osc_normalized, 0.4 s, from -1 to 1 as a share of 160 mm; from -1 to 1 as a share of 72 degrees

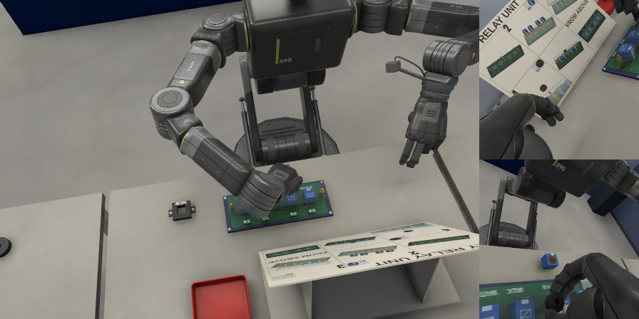R 515 -148 77, 0 1 -100, -80 60 1, 20, tips 15 29 124, 23 63 125, 6 64 125, -10 42 56, -22 42 51. L 472 184 121, 0 -1 -100, -91 42 -1, 67, tips 15 -6 124, 24 -88 125, 7 -88 126, -10 -40 66, -21 -39 60. Base. Camera 940 -235 923, -54 1 -84, 14 99 -8

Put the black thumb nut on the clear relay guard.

[-0.005, 0.008, -0.012, -0.007, -0.003, -0.448, 0.89, 0.000, 0.000, 0.000, 0.000, 0.000, 0.000, 0.000, 0.000, 0.000, -0.006, 0.005, 0.001, 0.000, 0.000, 0.000, -0.001, 0.000, 0.000, 0.000, 0.000, 0.000, -0.41, 0.000, 0.000, 0.000, 0.000, 0.000, 0.000, 0.000, 0.000, 0.000, 0.000, 0.000, 0.000, 0.000, 0.000, 0.000, 0.000, 0.000, 0.000]
